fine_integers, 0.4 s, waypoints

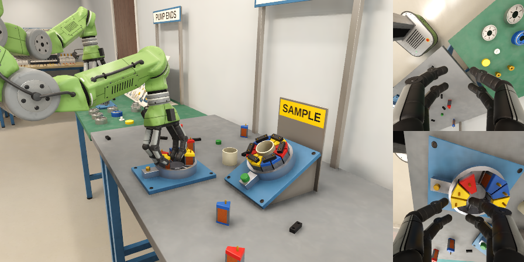R 434 -141 946, 5 -20 -98, 97 25 0, 37, tips 18 -26 146, 18 27 146, -18 21 145, -18 -21 145. L 387 458 1079, 11 -9 -99, 64 77 0, 40, tips 18 28 147, 18 -28 147, -18 -28 146, -18 28 147. Base. Camera 143 -831 1263, 46 83 -31, 87 -48 -1
43399,-14132,94591,18237,23482,-1869,3745,1834,-2611,14628,1842,2733,14632,-1842,2126,14496,-1842,-2115,14497,38696,45844,107937,10250,28291,-718,4034,1846,2816,14658,1842,-2818,14658,-1842,-2795,14649,-1842,2806,14686,0,0,0

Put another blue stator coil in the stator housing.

43608,-14764,97339,17703,23857,-1830,3884,1833,-2776,14672,1842,2812,14672,-1842,2764,14676,-1842,-2749,14668,38708,45838,107934,10254,28299,-712,4020,1846,2825,14656,1842,-2830,14652,-1842,-2806,14643,-1842,2735,14684,-16,0,0
